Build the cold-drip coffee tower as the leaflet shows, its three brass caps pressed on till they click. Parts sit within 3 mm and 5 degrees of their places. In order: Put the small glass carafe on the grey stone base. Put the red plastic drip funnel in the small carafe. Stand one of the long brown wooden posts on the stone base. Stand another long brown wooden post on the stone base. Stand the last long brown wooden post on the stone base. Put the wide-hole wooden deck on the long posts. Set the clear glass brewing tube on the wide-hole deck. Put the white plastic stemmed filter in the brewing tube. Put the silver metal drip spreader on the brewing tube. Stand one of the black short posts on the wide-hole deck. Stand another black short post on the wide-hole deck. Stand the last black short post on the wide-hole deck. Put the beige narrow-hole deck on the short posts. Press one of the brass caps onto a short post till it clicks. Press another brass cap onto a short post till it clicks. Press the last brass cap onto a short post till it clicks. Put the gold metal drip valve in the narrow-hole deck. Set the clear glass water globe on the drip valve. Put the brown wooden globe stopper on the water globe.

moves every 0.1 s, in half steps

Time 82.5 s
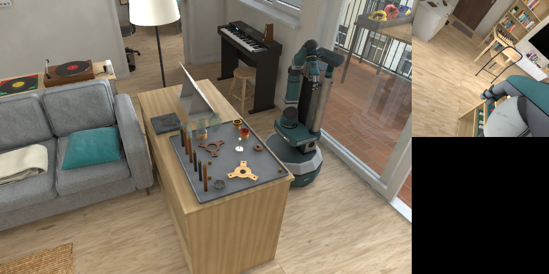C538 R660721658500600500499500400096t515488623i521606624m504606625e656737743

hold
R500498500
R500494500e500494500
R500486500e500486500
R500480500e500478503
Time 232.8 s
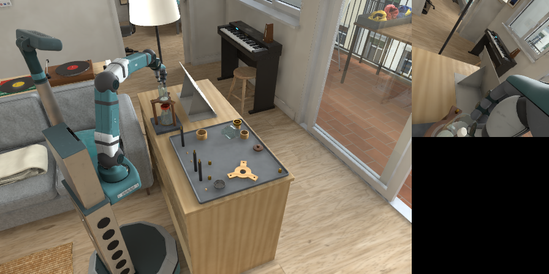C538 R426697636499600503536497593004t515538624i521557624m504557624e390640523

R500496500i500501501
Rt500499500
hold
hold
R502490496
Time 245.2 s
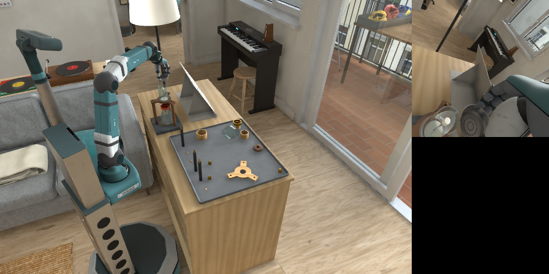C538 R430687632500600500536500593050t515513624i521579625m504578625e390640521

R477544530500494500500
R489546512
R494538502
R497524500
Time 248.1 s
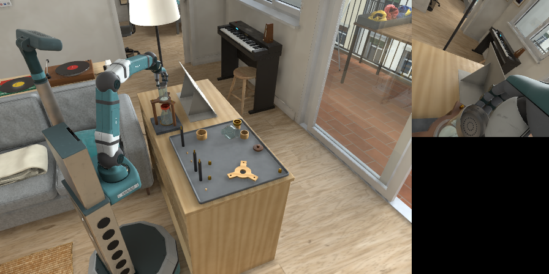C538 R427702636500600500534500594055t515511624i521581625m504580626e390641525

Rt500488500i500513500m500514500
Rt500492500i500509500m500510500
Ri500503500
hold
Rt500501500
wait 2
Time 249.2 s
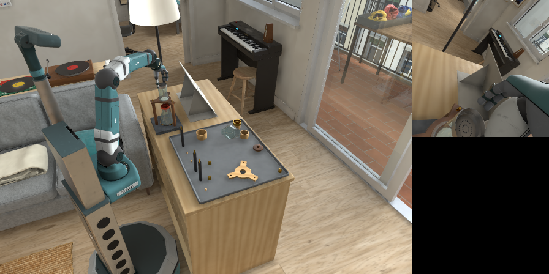C538 R427697636500600500534500594076t515501625i521592626m504593626e390638525

R500444500e499454498
R500446500e499454498
R500454500e499454498
R500456500e500454500
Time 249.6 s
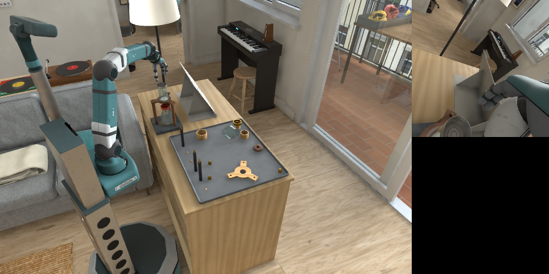C538 R427687636500600500534500594076t515501625i521592626m504593626e390628525

R500454500e500454500
R500458500e500454500
R500472500e500460500
hold
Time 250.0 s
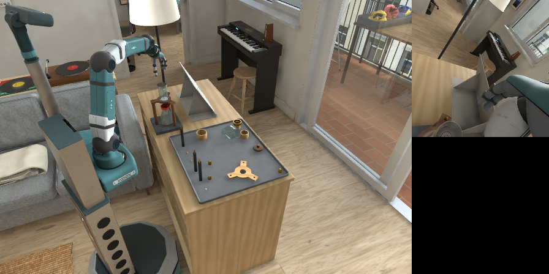C538 R427679636500600500534500594076t515501625i521592626m504593626e390619525

hold
hold
hold
hold
R508500490500502500500
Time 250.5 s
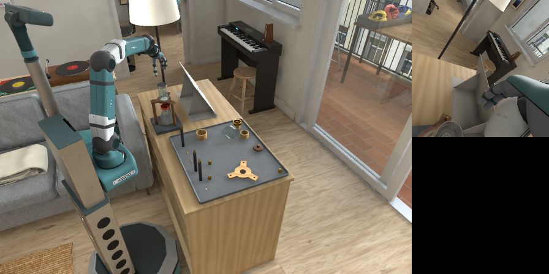C538 R426680636500600500534500594076t515501625i521592626m504593626e390618525

R512502479500504500500
R520506466500506500500
R526510457500508500500
R533514445500510500500
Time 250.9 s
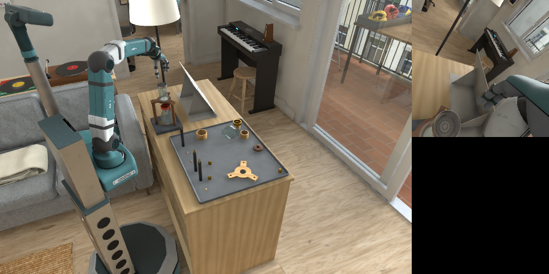C538 R430681630500600500537500593076t515501625i521592626m504593626e390617521

R537514435500512500500
R542514424500514500500
R546516419500516500500i500501500
R548516418500516500500t500504500i500498500m500499499
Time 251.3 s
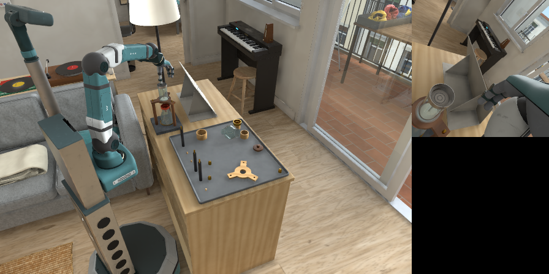C538 R438684616500600501546499589076t515501625i521593626m504593626e388615511

R549518417498518501500i500496500m500496500
R551520416497518500500t500504500m500495500
R549528417497518500500t500504500i500496500m500495500
R542542424499516498500t500504500i500496500m500495500
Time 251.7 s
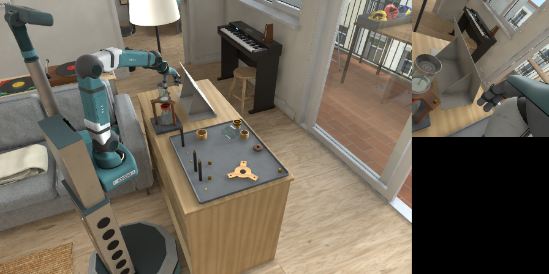C538 R447689599500600500557500582068t515506625i521589626m504588626e384614503

R533558435500514500500t500504500i500496500m500495500
R528570442500514500500t500504500i500496500m500495500
R525574446500512500500t500509500i500491500m500495500
R525578448500512500500t500504500i500496500m500495500
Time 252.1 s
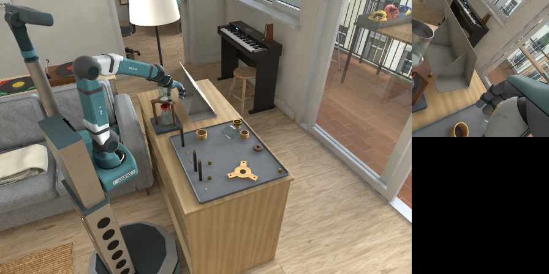C538 R452702587500600500565500576057t515511625i521583626m504582626e384614501

R524580451498512501500t500504500i500495500m500495500
R521584456498510501500t500503500i500496500m500495500
R515586463499508498500
R510590476t500504500
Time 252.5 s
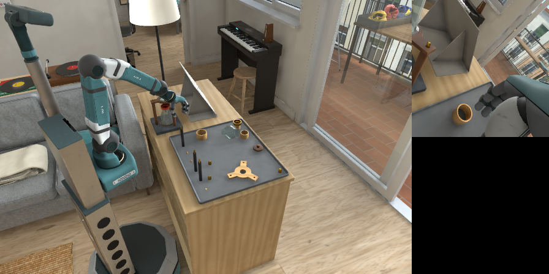C538 R456719579500600500571500571046t515516625i521577626m504576626e388614505

R505588489500502500500t500503499i500497499m500498499
R502584496t500502500i500499500m500499500
R503576498
R503564498
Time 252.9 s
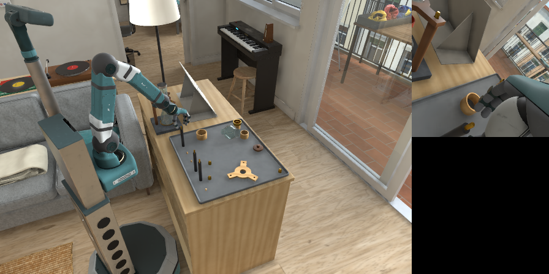C538 R456737577500600500572500570042t515518624i521575626m504575625e398617515

R502552499
R500538500
R500528500
hold
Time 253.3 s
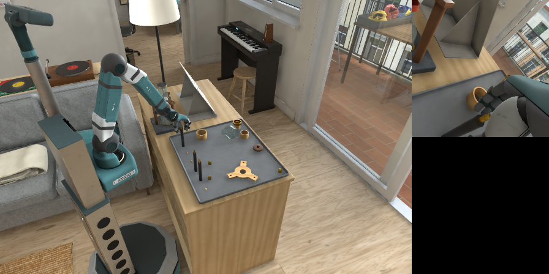C538 R457746577500600500572500570042t515518625i521575626m504575626e403620520

R499506498
hold
hold
R501500502
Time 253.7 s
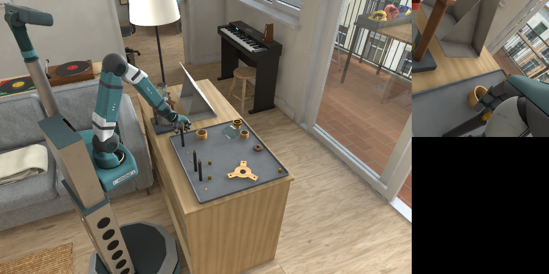C538 R456746577500600500572500570042t515518625i521575626m504575626e404620521

R502500503
hold
hold
hold
Rt500505500i500494500m500495500
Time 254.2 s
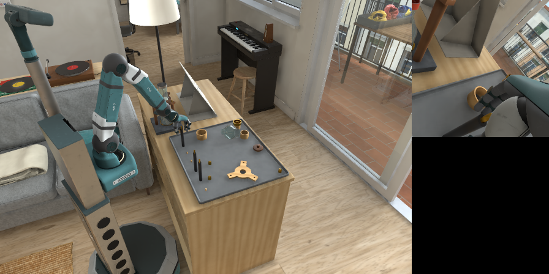C538 R457746577500600500571500570041t515519625i521575626m504575626e404620521

hold
Rt500505500i500494500m500494500
Rt500505500i500494500m500494500
Rt500505500i500494500m500494500
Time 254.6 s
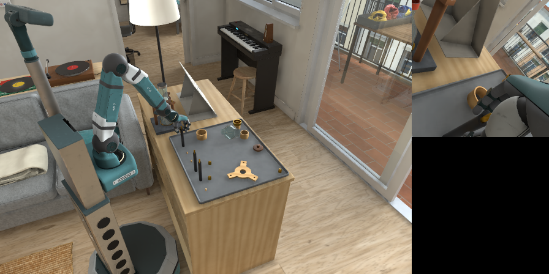C538 R457746577500600500571500570028t515525625i521567626m504567626e404620521

Rt500505500i500494500m500494500
Rt500505500i500494500m500494500
Rt500505500i500494500m500494500
Rt500505500i500493500m500494500
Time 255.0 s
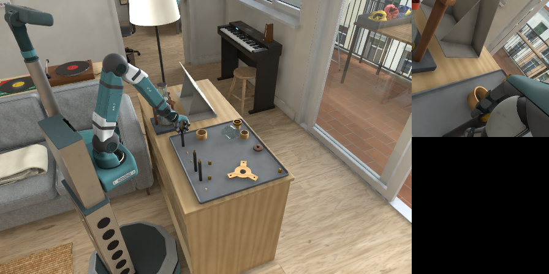C538 R457746577500600500571500570015t516530625i521560626m504560626e404620521

Rt500505500i500493500m500494500
Rt500501499i500498499m500494499
Rm500494500
Rt500504499i500495499m500499500
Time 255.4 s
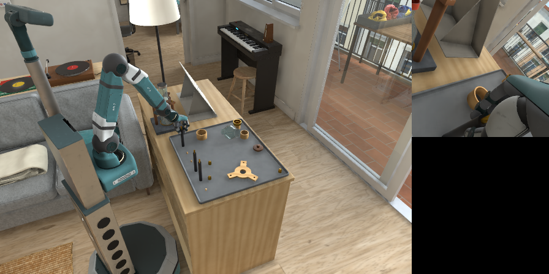C538 R457746577500600500571500570011t515530625i521558626m504554626e404620521

Rt500512497i499491498m500499499
Rt501518496i499488497m500498498
Rm500496497
Ri499489496
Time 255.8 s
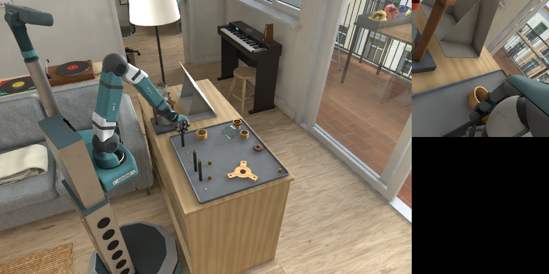C538 R457746578500600500571500570008t515533625i521557627m504555625e404620521

R500494500
R502482499i499488495
R502466499
R502452499
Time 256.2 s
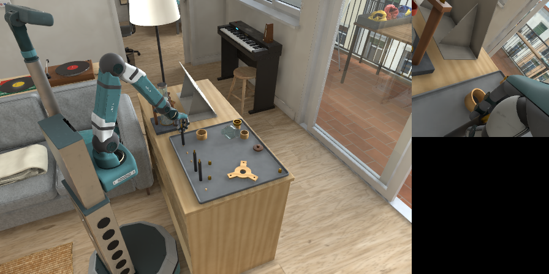C538 R457742577500600500572500570008t514533625i522556626m504555625e402619519

R500438500t503516495
R500426500i499488495
R500416500t503517494m501495498
R502412499500500500500i498487495
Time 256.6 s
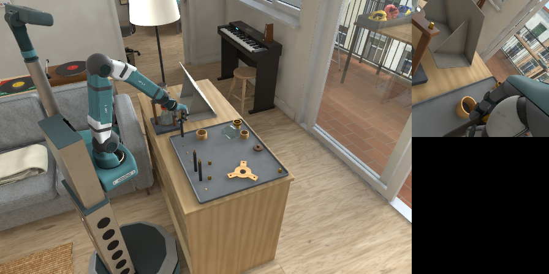C538 R457726577500600500572500570008t514533625i522556626m504555625e393615510

R502406499t503517494
R501400502
R500396503t503518494i499485495
R500400503t503519493i499484494m500494497
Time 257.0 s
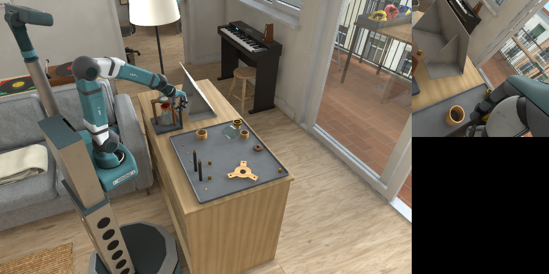C538 R457705578500600500572500570008t515533624i521557626m504555625e383614500

R499402506
R498402511500498500500
R495420531500492500500
R489450561498486501500
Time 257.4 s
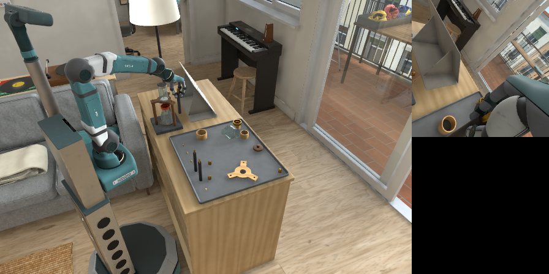C538 R456687582501600500569499572007t515533624i521556626m503555625e379614496

R486478588498482501500
R487492600500482500500
R484498599503484500500
R482500600503484500500
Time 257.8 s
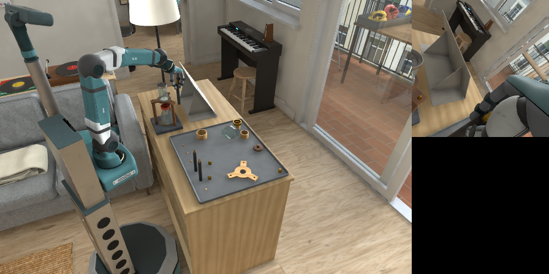C538 R454686601500600499560500580007t515533624i521556626m503555625e386614505

R482502603503484500500
R483500605502486499500
R483500602501486502500
R482500600500488500500
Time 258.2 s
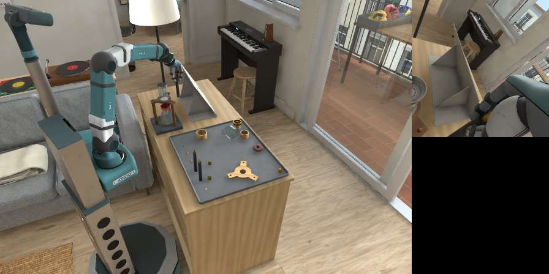C538 R451685622500600499551501586007t515533624i521556626m503555625e394617519

R479500600502488499500
R478500598502488499500
R469498595502488499500
R451500588503486500500
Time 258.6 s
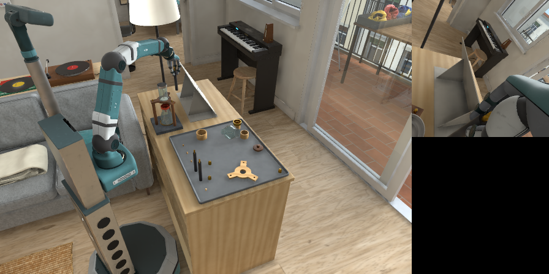C538 R446685642500600499543501590007t515533624i521556626m503555625e398623533

R436500572503486500500
R427504553502486499500
R433512537502486499500
R448524527502490499500
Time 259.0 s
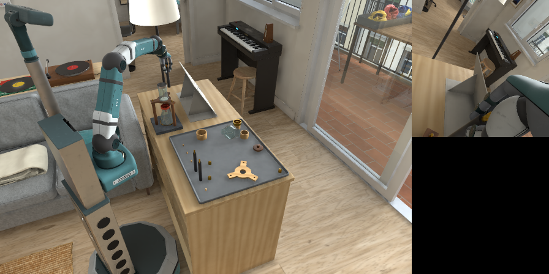C538 R433687652500600500534500594007t515533624i521556626m503555625e397626540

R465530517501494502500
R481530508
R492522503
hold
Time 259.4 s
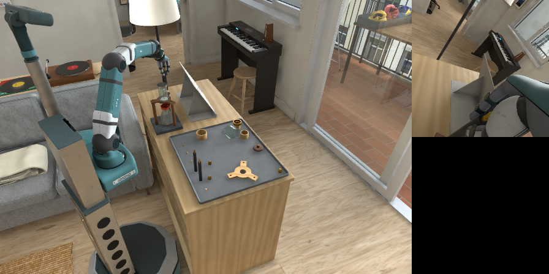C538 R430692654500600500532500595007t515533624i521556626m503555625e396627542

hold
hold
R502502499503502500500
R502504499506504501500
R500506497506504501500
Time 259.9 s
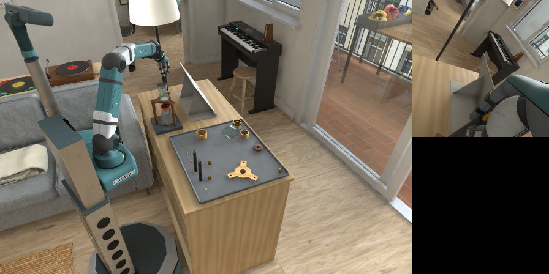C538 R430693654500600502533499594007t515533624i521556626m503555625e396627541

R499508498506504501500
R499508498506504501500
R500508500504504502500
hold
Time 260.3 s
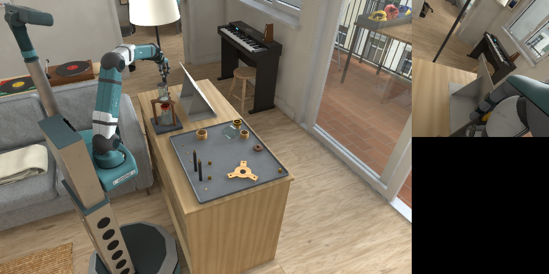C538 R429695654499600505536496593007t515533624i521556626m503555625e395626540

hold
hold
R499502498
R497504500
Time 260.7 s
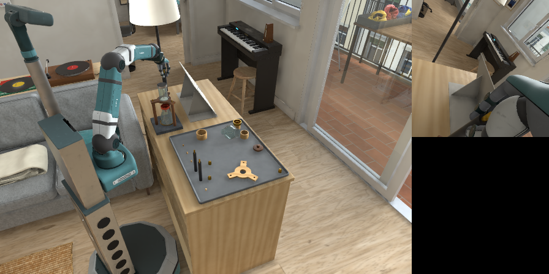C538 R429695654498600505536496593007t515533624i521556626m503555625e395626540

R498506501
R498508501
R499510498
R499510498
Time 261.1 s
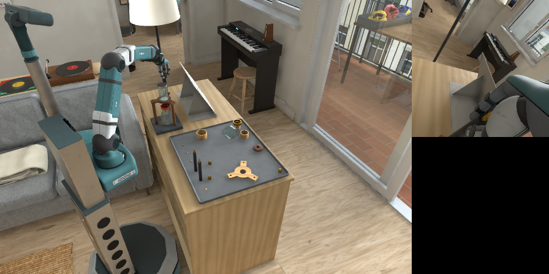C538 R429697654498600505536496593007t515533624i521556626m503555625e395626541

R502508499
R500508500t503519494i499483493m501495498
R500508500
R500508500
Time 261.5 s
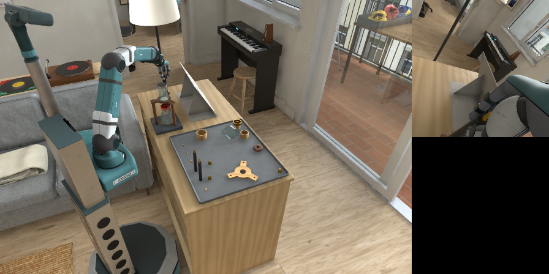C538 R429699654498600505536496593007t515533624i522556626m504555625e395627541

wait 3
Rt502514495i498488495m501496498
Rt501505499i499496499m500499500
Rt500499500i500501500m500501500
Rt500497500i500503500m500503500
Rt500495500i500505500m500505500
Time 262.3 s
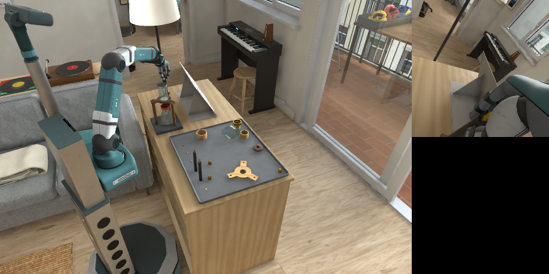C538 R429699654498600505536496593011t515531625i522557626m504557625e395627541

Rt500486499i500517498m500517500
Rt501488500i499516499
Rt501495500i499510499m500510500
Ri499502500
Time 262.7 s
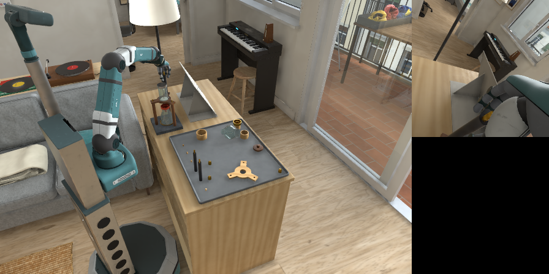C538 R429699654498600505536496593038t515519624i522573625m504572625e395627541

Rt500503500
hold
hold
R499488498
R499474498
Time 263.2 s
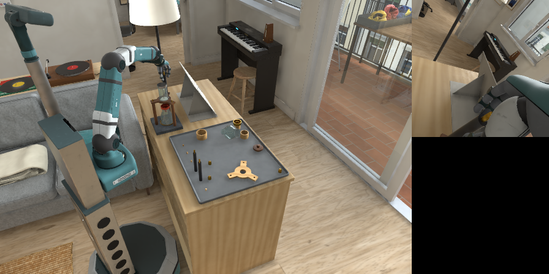C538 R429698654498600505536496593035t515522624i521572625m504572625e395626541

R499456498
R499442498
R500428497
R504422492
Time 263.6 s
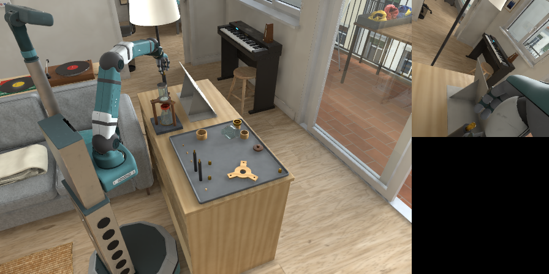C538 R429685653498600506536495593034t515522624i521572625m504572625e395625539

R518440466500504500500
R530466435499508498500
R541488415497510500500
R543500411497512500500
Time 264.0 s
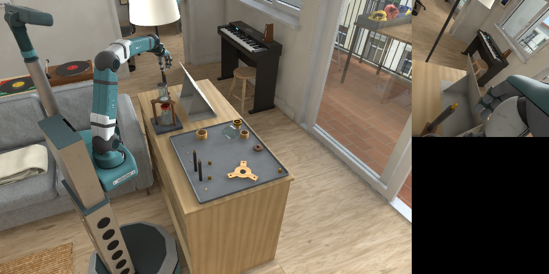C538 R435679640499600505542496591034t515522624i521572625m504572625e393620530

R543510411497512500500
R542512410496512498500
R545510407494512499500
R546508409496514501500t500499500
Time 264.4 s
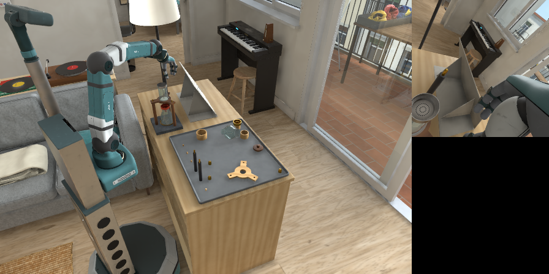C538 R443681621500600503549497587034t515522624i521572625m504572625e391616517

R545510410496516501500
R542512407496516501500i500501500m500501500
R542516407496516501500
R542520407497516500500t500499500
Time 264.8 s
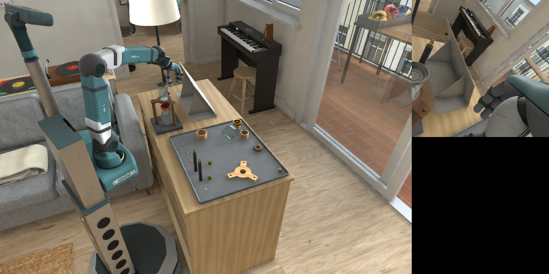C538 R451684603500600501559499581036t515521624i521572625m504573625e387614507

R539526409497516500500
R536530409497518500500t500499500i500501500m500501500
R535534410497518500500t500499500
R534538413498520501500t500499500i500501500m500501500
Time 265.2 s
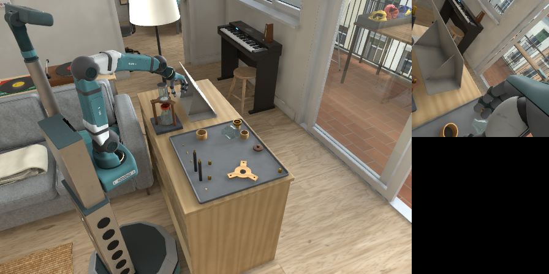C538 R457690585500600500569500572038t515520624i521573625m504573625e382614500

R534542413500520500500t500499500i500501500
R533542411499520498500t500499500i500501500m500501500
R531542408497522500500t500499500
R530542406498522501500t500498500i500501500m500501500
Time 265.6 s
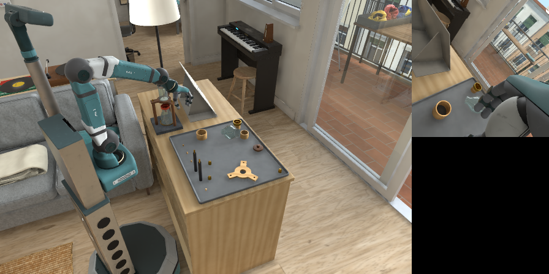C538 R463699567500600500579500561040t515520624i521574625m504574625e378614496

R532542409500524500500
R536542409499524498500t500499500
R534542408499524498500
R532542409498524501500
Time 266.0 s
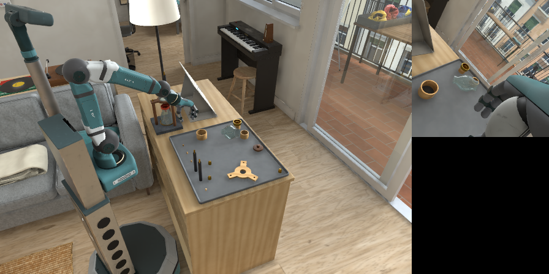C538 R469708550500600501588500547041t515518624i521575625m504575625e376614496

R531540408498526501500
R531542408499526498500
R532546409499526498500
R531554415497524500500
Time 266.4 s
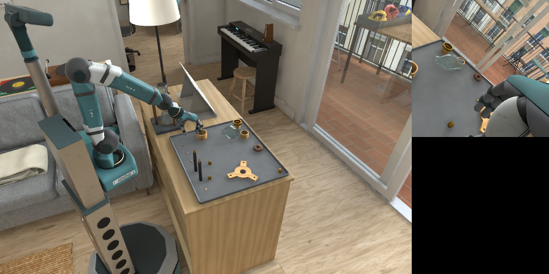C538 R474717532500600501595500530041t515518624i521575625m504575625e378614497

R526572436497518500500
R517586459499510498500
R511590478
R508586490
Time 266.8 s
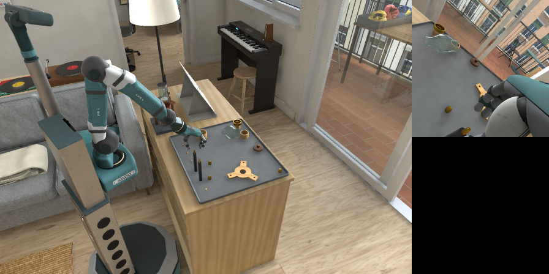C538 R477734525500600500597500523041t515518624i521575625m504575625e392614501

R502572496
R498558497500500500500
R498542497
R499530498
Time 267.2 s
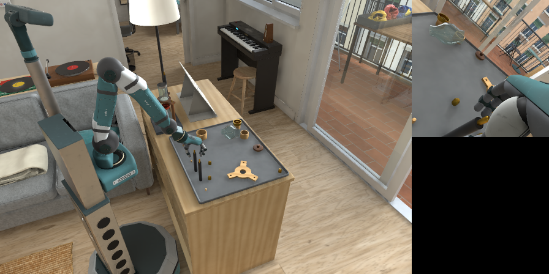C538 R477745525500600500597500523041t515518624i521575625m504575625e404617504

R500516500
hold
hold
R500500500
Rt500505500i500495500m500495500
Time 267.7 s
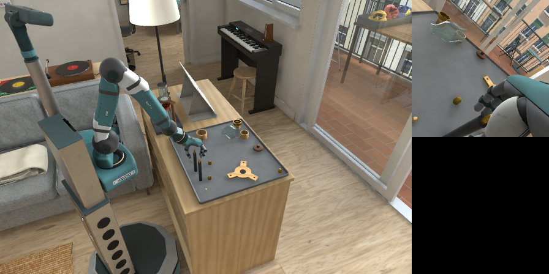C538 R477746525500600500597500523041t515518624i521575625m504575625e407618504

hold
Rt500505500i500495500m500495500
Rt500504500i500495500m500495500
Rt500504500i500495500m500495500
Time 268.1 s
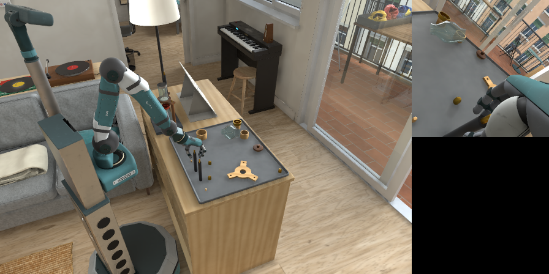C538 R477746525500600500597500523029t515524624i521568625m504568625e407618504

Rt500504500i500495500m500495500
Rt500504500i500495500m500495500
Rt500505500i500495500m500495500
Rt500505500i500495500m500494500
